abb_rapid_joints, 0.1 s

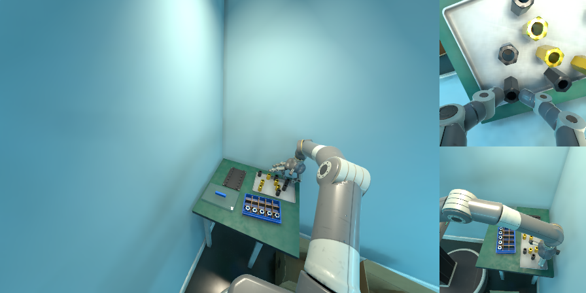R joints 13 61 15 60 -32 70 -84, 779 -48 860, 2 5 -100, 40 91 5, 19, tips 0 -24 176, 30 121 160, 0 18 178, -30 121 160. Torso joints 755. Base. Camera 22 184 1637, 75 25 -62, 32 -95 0
MoveAbsJ [12.5,61.1,15.3,59.8,-31.7,70.0,-84.3], vmax, fine, tool0;
g_MoveTo 18.9;
Set_thumb [0.0,-23.9,175.7];
Set_index [30.3,121.2,160.1];
Set_middle [0.0,18.4,177.8];
Set_ring [-30.3,120.9,160.0];
Set_torso [755.0];
Set_base [0.0,0.0,0.0];

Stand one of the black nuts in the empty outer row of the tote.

MoveAbsJ [12.5,60.6,15.3,59.8,-31.7,70.5,-84.5], vmax, fine, tool0;
g_MoveTo 3.3;
Set_thumb [0.0,-10.8,170.9];
Set_index [30.3,113.9,165.9];
Set_middle [0.0,0.4,169.7];
Set_ring [-30.3,112.9,166.0];
Set_base [0.2,0.0,0.0];
